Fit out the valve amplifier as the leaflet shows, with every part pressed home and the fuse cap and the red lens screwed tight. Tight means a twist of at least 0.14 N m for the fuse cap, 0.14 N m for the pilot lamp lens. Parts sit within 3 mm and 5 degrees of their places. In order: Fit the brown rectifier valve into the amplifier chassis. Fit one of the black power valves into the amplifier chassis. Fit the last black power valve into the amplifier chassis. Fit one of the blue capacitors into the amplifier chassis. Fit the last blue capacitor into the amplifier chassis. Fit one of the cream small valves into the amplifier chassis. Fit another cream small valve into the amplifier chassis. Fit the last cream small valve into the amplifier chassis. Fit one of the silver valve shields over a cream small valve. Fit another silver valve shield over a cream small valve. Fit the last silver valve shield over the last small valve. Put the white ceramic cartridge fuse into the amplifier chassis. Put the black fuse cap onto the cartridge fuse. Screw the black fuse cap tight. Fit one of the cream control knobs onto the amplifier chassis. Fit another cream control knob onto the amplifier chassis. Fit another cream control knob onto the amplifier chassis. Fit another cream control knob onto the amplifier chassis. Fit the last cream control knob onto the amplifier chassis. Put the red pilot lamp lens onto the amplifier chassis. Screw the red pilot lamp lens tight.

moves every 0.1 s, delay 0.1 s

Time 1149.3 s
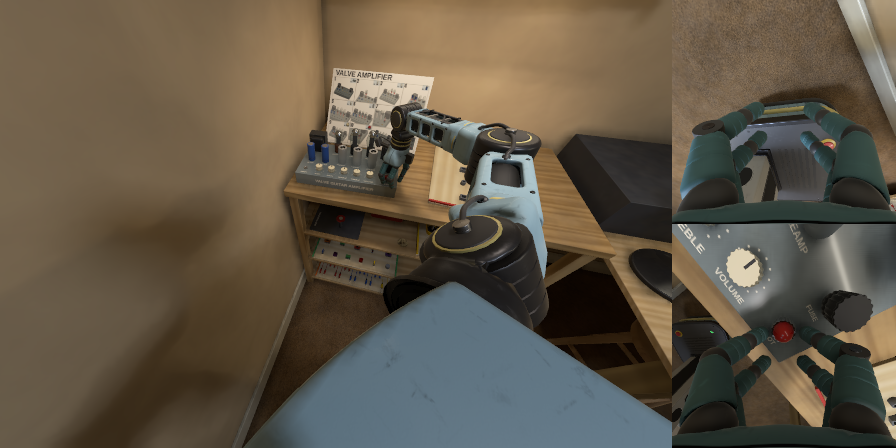C550 R551629408500600500571500571027t519479631i519522631m481521631r481478631e575560336 L448746174507599493440510579040t519528631i519472631m481472631r481527631e440616170 E453550

R500499499500501500500t500501500i500495500m500496500r500504500
Ri500499500m500496501r500504501
R499499499500505500500r500504501
R497499497500522500500t500505499i500494498m500497499r500504499
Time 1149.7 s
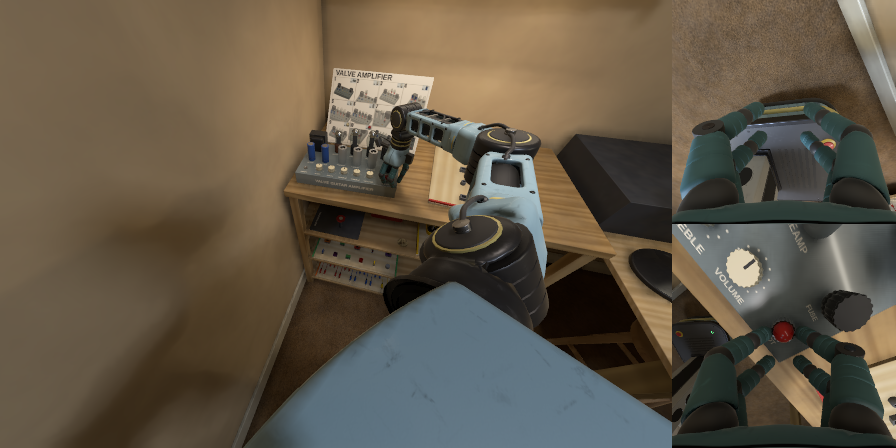C550 R551629408500600500571500570024t519480631i519519632m481517631r481483631e575560336 L448746174507599493440510579040t519528631i519472631m481472631r481527631e440616170 E453550

R494499495500543500500t500511496i500484494m500488495r500512495
R492499494500559500500t500517493i500476489m500480490r500519490
R490499495501565500500t500517493i500475489m500481490r500519490
R490498498501567500500t500518493i500475489m500487493r500513493
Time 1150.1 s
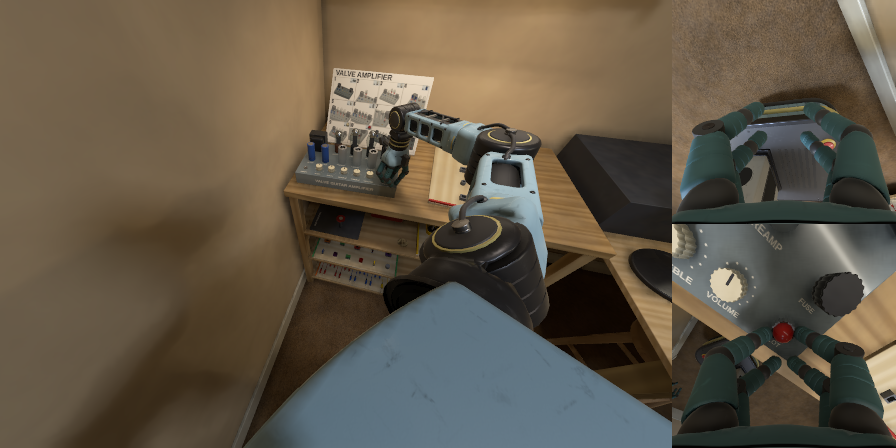C550 R549629407500600500595500530020t518481631i519518631m481506627r481494627e575560336 L448746174507599493440510579040t519528631i519472631m481472631r481527631e440616170 E453550

R490498500501568500500
R490498502500569500500m500489495
R491498503500565500500e491502505
R495498503500547500500
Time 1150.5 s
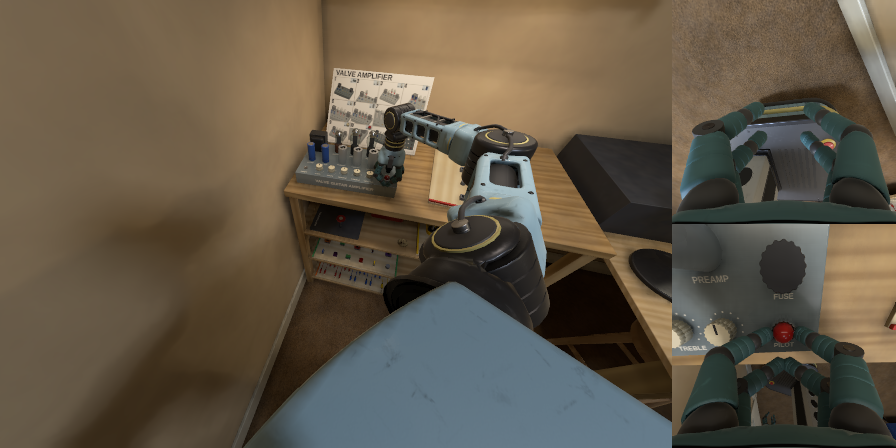C550 R546629407500600499589499455020t518482631i519517631m481506627r481494627e573561337 L449746174507599493440510579040t519528631i519472631m481472631r481527631e440616170 E453550

R498498501
R500498499501510500500
hold
hold
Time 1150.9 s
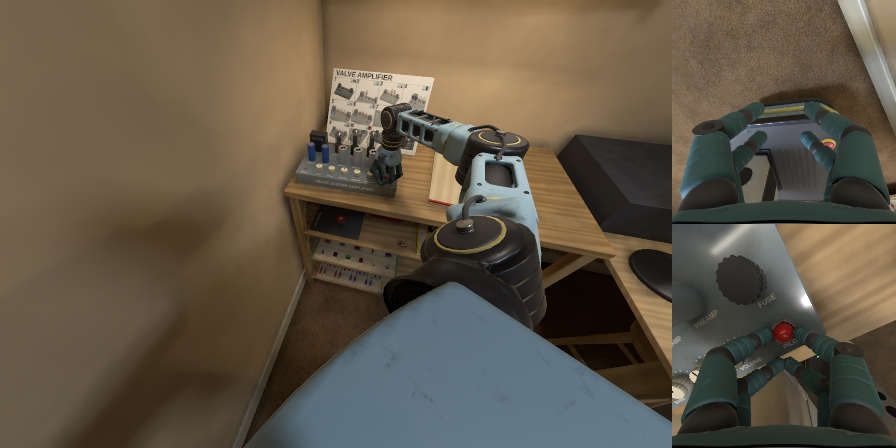C550 R544629408500600499571499429020t518482631i519517631m481505627r481494627e572561337 L449747173507599493440510579040t519528631i519472631m481472631r481527631e440616170 E453550

hold
hold
R502498498500499500500t500509497i500487495m500494497r500506497
R502498498500495500500t500499500i500501500m500499500r500501500
R505498497500477500500t500498500i500502500m500502500r500498500
